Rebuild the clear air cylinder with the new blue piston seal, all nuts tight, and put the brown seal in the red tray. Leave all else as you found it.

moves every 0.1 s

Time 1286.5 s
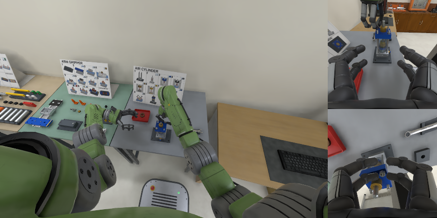C554 R506667349500600500591500459014t518485631i518515630m482516630r482484630e535614278 L453665348595526485485500401073t518544647i518456647m482457647r482544646e428613297

R501499499
hold
Rt500503500i500497500m500498500r500502500
Rt500505500i500495500m500495500r500505500
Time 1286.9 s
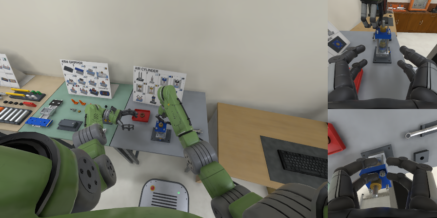C554 R506667350501600500592499460014t518485631i518515630m482516630r482484630e535614278 L453665348595526485485500401073t518544647i518456647m482457647r482544646e428613297

Rt500505500
Rt500504500i500495500m500495500r500505500
Rt500503500i500495500m500495500r500505500
Rt500503500i500495500m500501500r500500499
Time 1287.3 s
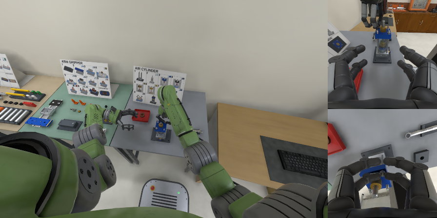C554 R506667350501600500592500460003t518490631i518510631m482512631r482488631e535614278 L453665348595526485485500401073t518544647i518456647m482457647r482544646e428613297

R501500498t500504500i500495500m500500499r500500499
Rt500504500m500500499r500500499
Rt500501498i500497498m500496498r500504498
Rt500507494i500487491m500486492r500515492
Rt500514488i500477481m500476483r500525483
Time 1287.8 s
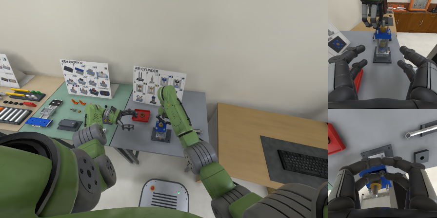C554 R506667349501600500592499460000t518493630i518505630m482512630r482488631e535614278 L453665348595526485485500401073t518544647i518456647m482457647r482544646e428613297

Rt500519484i500472474m500469474r500531474
R502499498500503500500i500473475
R504499497500519500500t501517486
R506499496500537500500t501517486
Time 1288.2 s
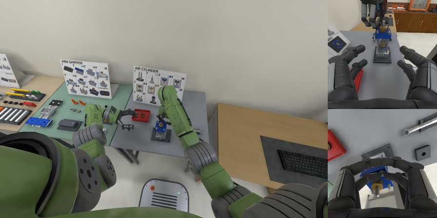C554 R507667349501600500583499444000t519495629i518504629m482512631r482488631e535614278 L454665348595526485485500401073t518544647i518456647m482457647r482544646e428613297

R506499494501547500500
R506499493501549500500i500474476
R504500492500548500500t499517486
R503500492500545500500
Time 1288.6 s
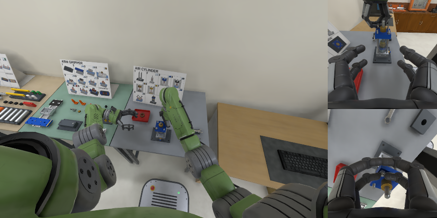C554 R508667347500600500536500407000t519495629i518504629m482511631r482488631e536618276 L453665348595526485485500401073t518544647i518456647m482457647r482544646e428613297

R502500494500529500500
hold
R501500499499502500500t501517486
hold
